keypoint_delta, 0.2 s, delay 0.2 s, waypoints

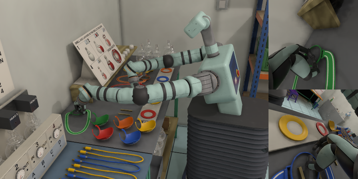R -6 790 1342, 0 100 -1, 27 -1 -96, 9, tips 14 24 91, 15 55 92, 5 36 62. L -331 790 1229, 0 100 0, 79 0 -61, 0, tips 15 -32 90, 18 -43 91, 5 -38 53. Base. Camera 1596, -2 47 88, 100 5 0

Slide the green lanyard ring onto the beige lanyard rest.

R500507500499500504502500495t500500500i500500500m500500500 L514500523502501495501501507t500498500i498503498m500501502 B500500500
